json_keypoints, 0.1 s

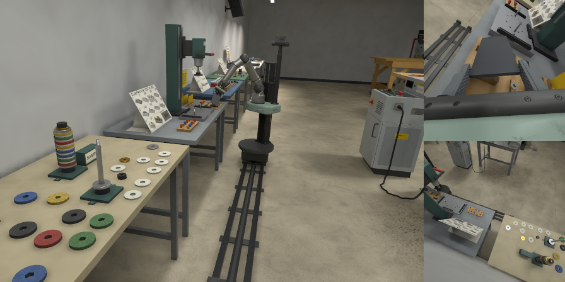R 625 -61 76, 78 54 -31, 62 -59 52, 76. Base. Camera 2674 1973 601, -66 -67 -33, -72 69 3
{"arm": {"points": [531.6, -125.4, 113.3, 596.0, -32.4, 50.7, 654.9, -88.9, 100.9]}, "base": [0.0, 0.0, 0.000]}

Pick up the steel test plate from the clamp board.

{"arm": {"points": [530.6, -125.1, 117.1, 600.7, -39.6, 54.0, 650.1, -81.7, 109.3]}, "base": [0.1, 0.0, 0.000]}
